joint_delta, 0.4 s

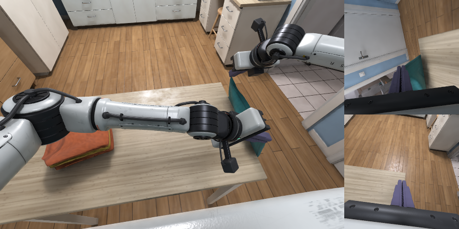R joints 82 60 -91 100 -122 57 50, 607 -319 948, 58 0 -82, 0 -100 0, 1. L joints 71 -3 -97 94 51 -32 109, 320 -307 947, 4 -82 -57, 7 57 -82, 2. Torso joints 400. Base. Head -8 54. Camera 142 -10 1360, 58 -8 -81, -14 -99 0

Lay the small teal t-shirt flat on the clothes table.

R479437471493438495583499 L500551471537516500491502 T499 B500500500
